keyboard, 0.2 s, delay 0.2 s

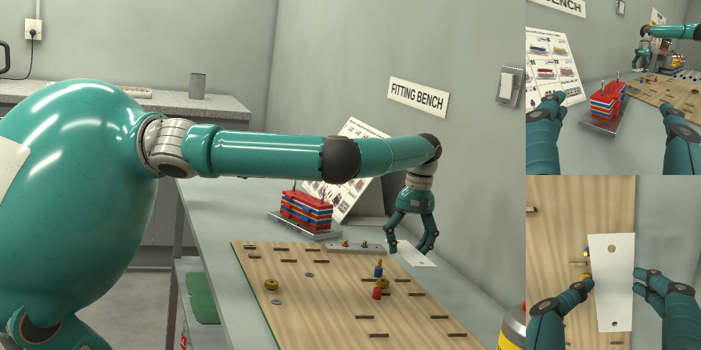R 389 487 1424, 0 100 0, 97 0 23, 51, tips 0 -35 146, 12 34 147, -12 34 147. L 33 454 1877, 84 9 -54, -54 0 -84, 126, tips 0 75 145, 12 -74 147, -12 -74 147. Base. Camera 583, 3 24 97, 99 -11 0

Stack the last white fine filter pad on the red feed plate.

R> a14 r7 w25 q2 x15
